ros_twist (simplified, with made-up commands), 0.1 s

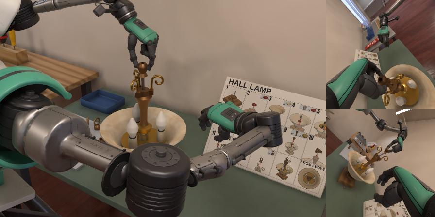R 490 -340 992, 34 47 -81, 0 87 50, 28, tips 15 25 124, 24 68 125, 6 69 125, -10 40 66, -21 39 60. L 490 -71 1108, -1 1 -100, -29 96 1, 17, tips 14 -25 124, 15 -68 125, 6 -45 63, -10 -43 56, -22 -42 51. Base. Camera -200 -813 1504, 64 61 -47, 69 -72 1

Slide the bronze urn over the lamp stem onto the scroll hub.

right_twist: {linear: {x: 0.000, y: 0.000, z: 0.000}, angular: {x: 0.00, y: 0.00, z: 0.00}}
right_gripper: {position: 0.028}
right_thumb: {thumb_x: 0.000, thumb_y: 0.000, thumb_z: 0.000}
right_index: {index_x: 0.000, index_y: 0.000, index_z: 0.000}
right_middle: {middle_x: 0.000, middle_y: 0.000, middle_z: 0.000}
right_ring: {ring_x: 0.000, ring_y: 0.000, ring_z: 0.000}
right_little: {little_x: 0.000, little_y: 0.000, little_z: 0.000}
left_twist: {linear: {x: 0.004, y: -0.001, z: -0.065}, angular: {x: 0.00, y: 0.00, z: 0.00}}
left_gripper: {position: 0.002}
left_thumb: {thumb_x: 0.000, thumb_y: 0.000, thumb_z: 0.000}
left_index: {index_x: 0.000, index_y: 0.000, index_z: 0.000}
left_middle: {middle_x: 0.000, middle_y: 0.000, middle_z: 0.000}
left_ring: {ring_x: 0.000, ring_y: 0.000, ring_z: 0.000}
left_little: {little_x: 0.000, little_y: 0.000, little_z: 0.000}
cmd_vel: {linear: {x: 0.000, y: 0.000}, angular: {z: 0.00}}
